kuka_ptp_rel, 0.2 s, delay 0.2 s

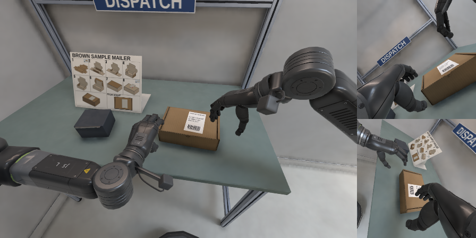R joints 74 57 -45 127 83 -85 24, 395 -173 183, 0 0 -100, 75 66 0, 70, tips 15 4 124, 21 89 125, 4 89 125, -13 90 122, -28 92 108. L joints 79 39 -98 142 -9 -87 91, 422 42 118, 64 -19 -74, -71 21 -67, 70, tips 15 -4 124, 21 -89 125, 4 -89 125, -12 -90 121, -28 -91 109. Torso joints 278. Base. Head -4 40. Camera 102 -7 493, 72 -5 -69, -7 -100 0

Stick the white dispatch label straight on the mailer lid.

END
